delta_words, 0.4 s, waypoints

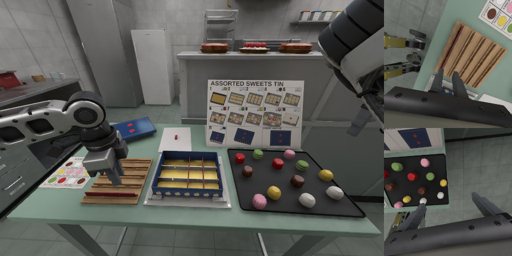R 488 199 304, 0 100 0, 99 0 10, 110. L -209 322 249, 0 100 0, -20 0 98, 22. Base. Camera 1269, 0 54 84, 100 0 0

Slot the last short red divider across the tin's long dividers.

R right 0 L left 38 down 21 near 13 cw 13 B500500500
